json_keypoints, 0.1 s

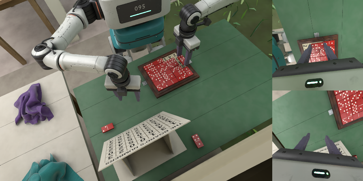R 469 -161 861, -5 2 -100, 37 93 1, 69. L 334 148 838, 0 1 -100, 98 18 1, 54. Base. Camera 834 -146 1574, -48 3 -88, 27 96 -12
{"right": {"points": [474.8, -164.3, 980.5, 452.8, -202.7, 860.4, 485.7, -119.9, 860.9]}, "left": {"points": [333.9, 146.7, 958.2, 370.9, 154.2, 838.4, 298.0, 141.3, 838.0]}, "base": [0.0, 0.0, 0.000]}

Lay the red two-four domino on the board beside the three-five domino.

{"right": {"points": [505.4, -219.2, 973.7, 495.4, -262.3, 853.6, 509.7, -174.4, 853.9]}, "left": {"points": [335.4, 146.3, 957.7, 366.6, 152.0, 837.6, 303.5, 140.9, 837.8]}, "base": [-0.2, 0.0, 0.000]}
